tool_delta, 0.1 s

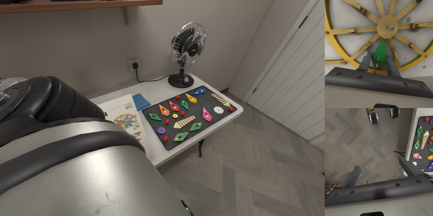R 338 132 56, 0 100 0, -66 0 75, 110. L -550 504 434, 0 100 0, -98 0 -20, 41. Base. Head 49 46. Camera 1270, 0 72 70, 100 0 0

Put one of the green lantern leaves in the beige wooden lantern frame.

R500500500 L500501505500500499490 B500500500 E500500
